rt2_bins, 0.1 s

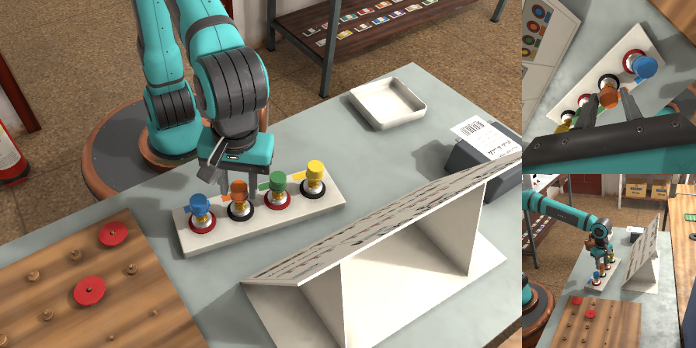R 578 -337 87, 0 0 -100, -91 -41 0, 39. Camera 866 -693 664, -36 54 -76, 83 55 -1

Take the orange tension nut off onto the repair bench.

0 128 128 128 128 128 90 165
